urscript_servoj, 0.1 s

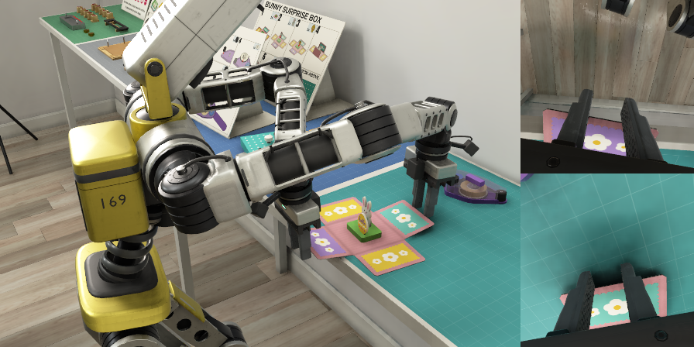R joints 105 9 -124 55 -56 78 33, 555 -94 22, -8 -1 -100, 7 -100 0, 29. L joints 96 -9 -97 103 90 -83 116, 268 -115 8, 8 1 -100, -7 100 0, 31. Torso joints 339. Base. Camera -92 -1053 713, 26 84 -47, 95 -32 -5
servoj([1.8318, 0.1510, -2.1651, 0.9661, -0.9800, 1.3620, 0.5741]) # right
rq_move(187) # right
servoj([1.6711, -0.1645, -1.6909, 1.8021, 1.5651, -1.4561, 2.0329]) # left
rq_move(183) # left
set_torso([0.339])
set_base([0.000, 0.000, 0.0000])

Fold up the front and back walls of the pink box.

servoj([1.8356, 0.1509, -2.1630, 0.9689, -0.9759, 1.3708, 0.5745]) # right
servoj([1.6774, -0.1598, -1.6892, 1.8081, 1.5578, -1.4574, 2.0442]) # left
set_base([0.000, 0.000, 0.0001])
